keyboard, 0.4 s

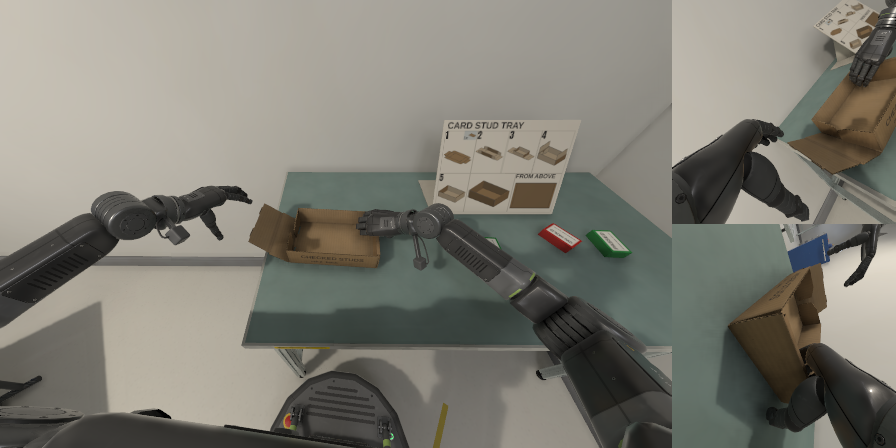R 121 552 456, 1 83 56, -100 -3 7, 54, tips 15 11 124, 20 79 125, 4 82 126, -12 83 121, -28 84 109. L -273 431 407, 19 94 29, -50 35 -79, 96, tips 15 12 123, 21 -106 124, 4 -106 125, -13 -107 121, -28 -104 102. Base. Head 6 46. Camera 571, 0 75 66, 100 0 0

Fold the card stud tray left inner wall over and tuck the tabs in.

R> d1 z7 index 1 2 0 L> a2 s1
